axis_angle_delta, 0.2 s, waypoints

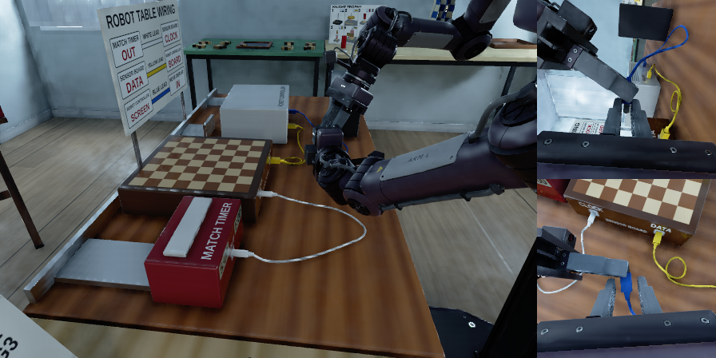R 431 -148 908, 45 22 -87, 42 -91 -1, 30. L 451 -129 906, 22 -98 0, -1 0 -100, 12. Base. Camera 459 613 1216, 12 -86 -50, -99 -14 -1

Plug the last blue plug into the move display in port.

right position: 0.0 0.0 0.0; rotation: -0.32 -0.95 0.00 0.4; gripper: 0.0
left position: 0.0 0.0 0.0; gripper: 0.0
base: 0.0 0.0 0.0
